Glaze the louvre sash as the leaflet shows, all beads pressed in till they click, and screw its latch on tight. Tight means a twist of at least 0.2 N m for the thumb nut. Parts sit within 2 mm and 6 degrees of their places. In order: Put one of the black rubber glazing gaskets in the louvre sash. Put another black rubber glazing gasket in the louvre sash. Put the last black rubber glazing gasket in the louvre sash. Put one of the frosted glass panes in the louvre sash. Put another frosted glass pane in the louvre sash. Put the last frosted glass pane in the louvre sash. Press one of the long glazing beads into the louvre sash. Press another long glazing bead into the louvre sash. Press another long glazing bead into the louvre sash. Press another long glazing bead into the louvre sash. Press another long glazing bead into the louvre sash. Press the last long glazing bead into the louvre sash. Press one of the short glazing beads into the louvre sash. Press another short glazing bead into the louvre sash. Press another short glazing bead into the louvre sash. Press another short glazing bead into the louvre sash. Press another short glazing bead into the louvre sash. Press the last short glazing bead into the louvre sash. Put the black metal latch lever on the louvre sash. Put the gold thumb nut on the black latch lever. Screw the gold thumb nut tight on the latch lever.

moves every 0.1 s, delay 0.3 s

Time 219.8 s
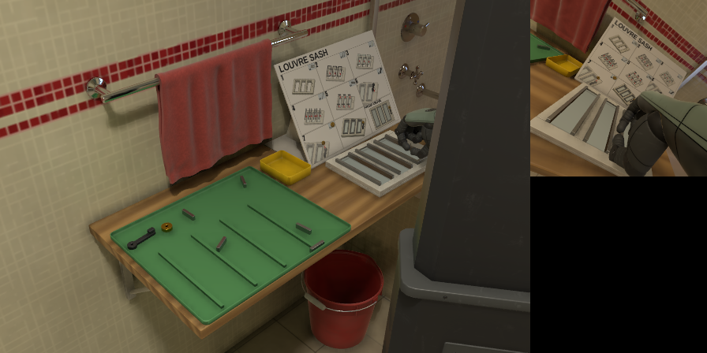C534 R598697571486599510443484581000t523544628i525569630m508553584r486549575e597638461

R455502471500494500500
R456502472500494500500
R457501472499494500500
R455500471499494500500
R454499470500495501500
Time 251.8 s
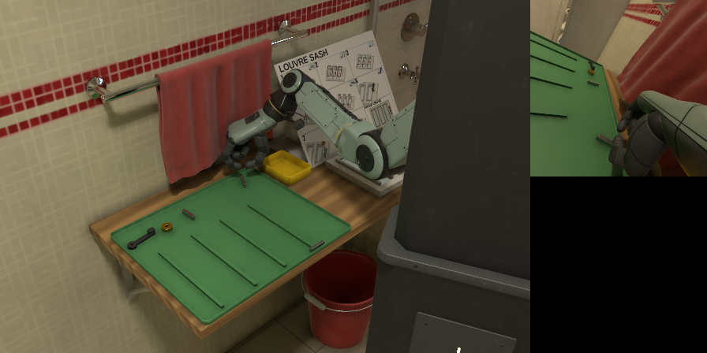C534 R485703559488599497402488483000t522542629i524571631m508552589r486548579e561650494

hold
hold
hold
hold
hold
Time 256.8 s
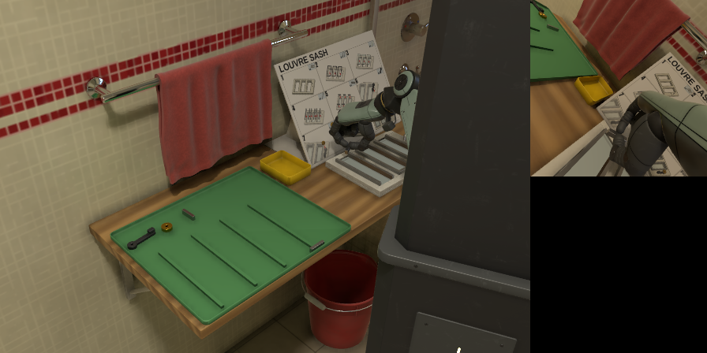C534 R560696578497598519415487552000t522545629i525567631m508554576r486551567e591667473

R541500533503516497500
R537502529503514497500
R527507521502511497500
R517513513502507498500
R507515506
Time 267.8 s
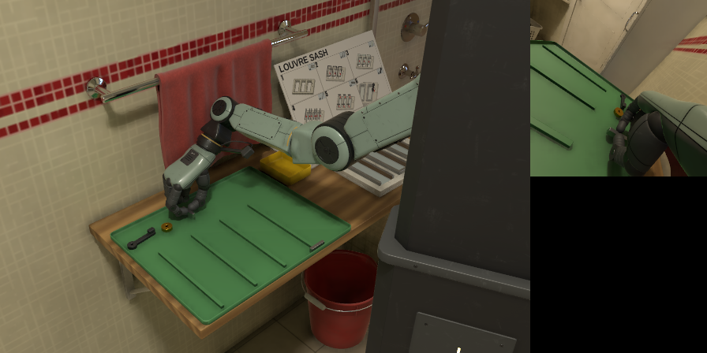C534 R452709521490599492423487437000t523545628i525567630m508552583r486549574e539641489

R523484509501510500500m500501497r500501497
R532492512501513501500
R537496515501515501500
R541498517502517501500m500501499r500501498
R544499518502518501500
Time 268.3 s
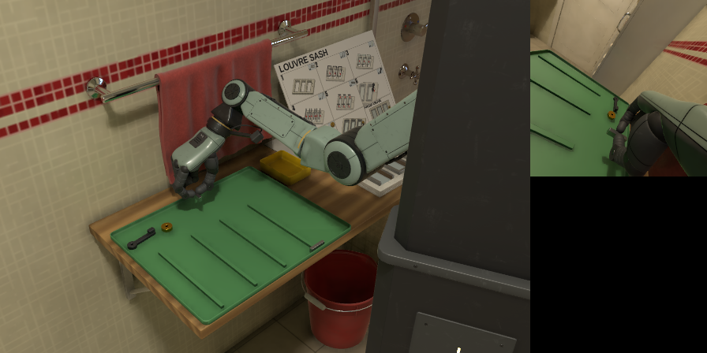C534 R459698524489599495417488445000t522545628i525567631m508553577r486550569e545648486

R545500517502518500500
R544500517502518500500
R544501517502518500500
R543501518503518500500
R542501519503518500500
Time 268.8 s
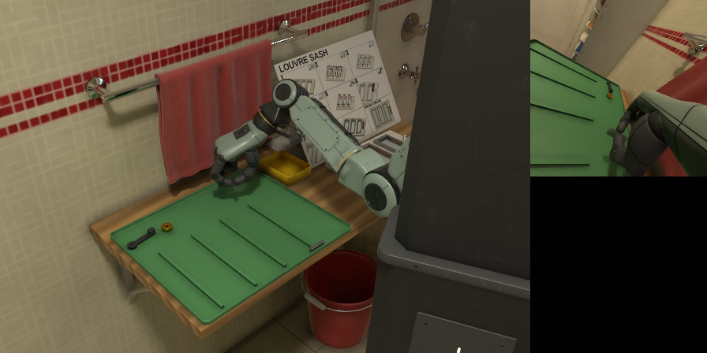C534 R482697533486599503404487474000t522545628i525567631m508554576r486551567e564661476

R542501519503518499500
R542502518503518499500
R542501519503518499500
R542500521502519499500
R541499522502519499500
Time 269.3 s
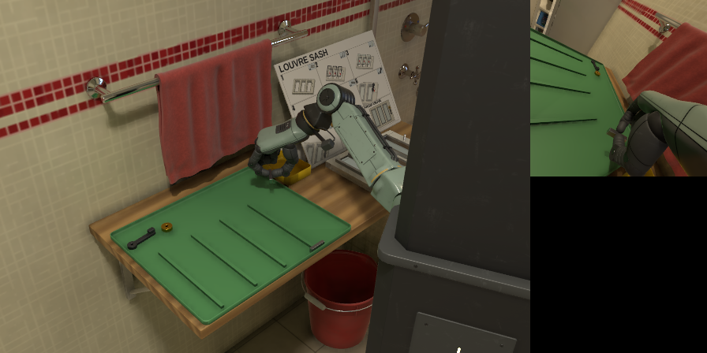C534 R506697543488599512401487507000t522545628i525567631m508554576r486551567e578668466

R539500522503518498500
R536500523503518498500
R535500525503518498500
R535501526503518497500
R535501527502519497500
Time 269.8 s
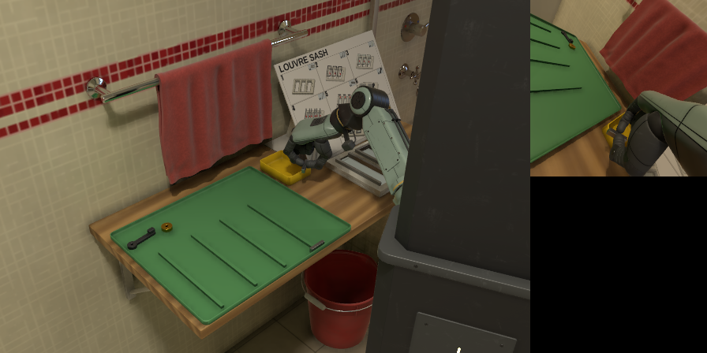C534 R528697554494598519409487540000t522545628i525567631m508554576r486551567e585671459

R535500527502519498500
R534499526503518498500
R533500524503517497500
R529502521502515497500
R521509516501511498500
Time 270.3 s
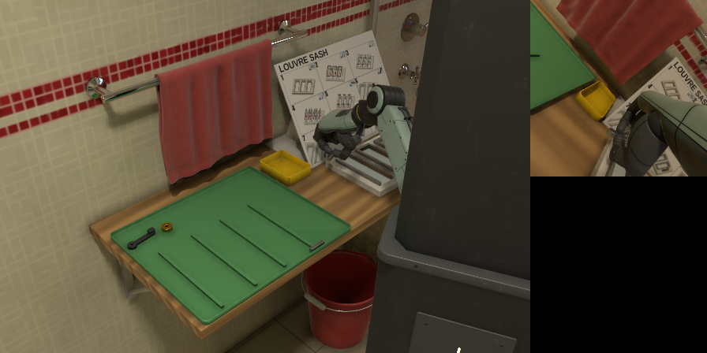C534 R548696569505597523428487568000t522545628i525567631m508554576r486551567e587671459

R513514511501507499500
R506514505501503499500
R502511501
R500506499
hold
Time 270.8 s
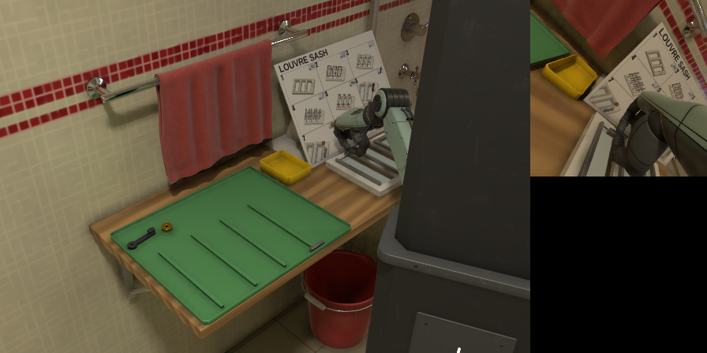C534 R560700577512597523443488581000t522545628i525567631m508554576r486551567e588671461

R500500500
hold
R498500502501500500500
R492501509505500502500
R489502513507499503500
R493504509504499502500
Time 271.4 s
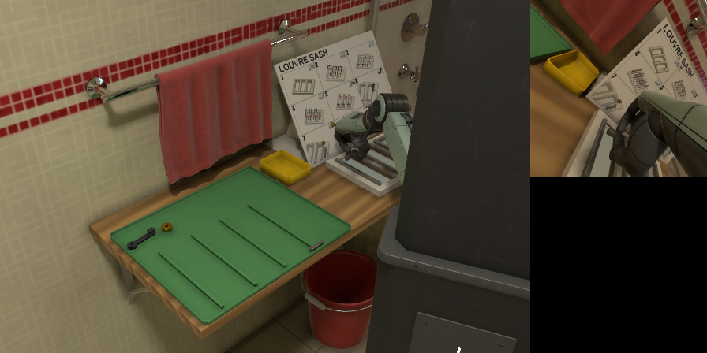C534 R560703577513596524443488581000t522545628i525567631m508554576r486551567e588671460

R497505503
R498504499
R498504498499500502500
R500504500495500507500
R501504501491500511500
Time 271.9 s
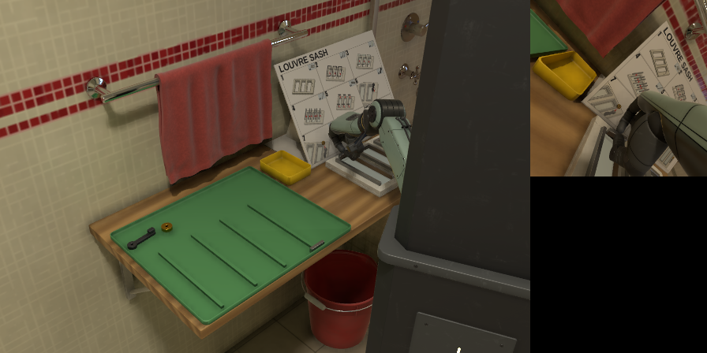C534 R557704581510595530443481580000t522545628i525567631m508554576r486551567e588671460

R502504503490500512500
R503505503491500510500
R502505502495500506500
R501506501
R501506501
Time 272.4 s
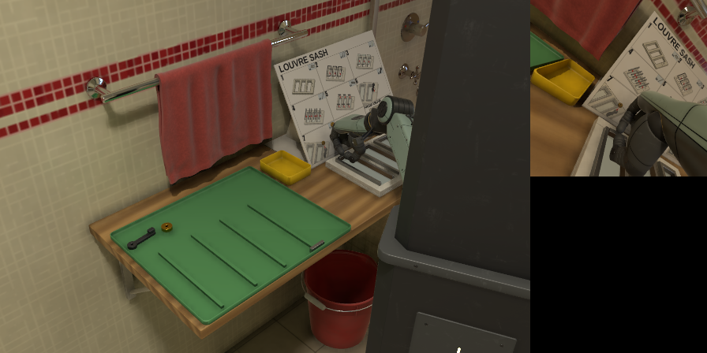C534 R556707581494598518446482582000t522545628i525567631m508554576r486551567e589670464

R501506501
hold
R501504500
R501502501
R501499501
R501498501
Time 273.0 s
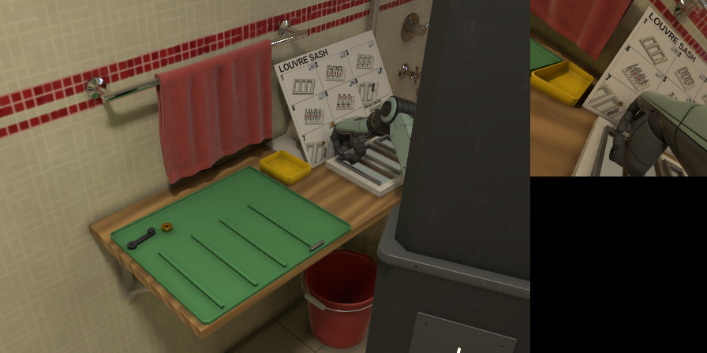C534 R556708582491598515447482583000t523545628i525567630m508554576r486551567e589669466

R501497501
R501495500
R501493500
R501489501
R501487501
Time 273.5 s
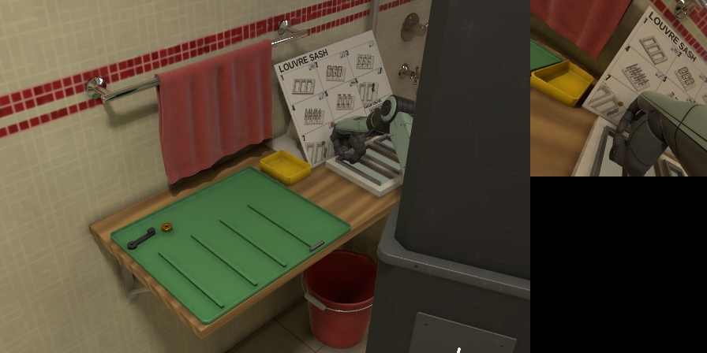C534 R556708582491599514447483583000t523545628i525567631m508554576r486551567e589669466

R500493500t500503499i501497499
hold
Rt500503499
Ri500497499
R500496498r500500501
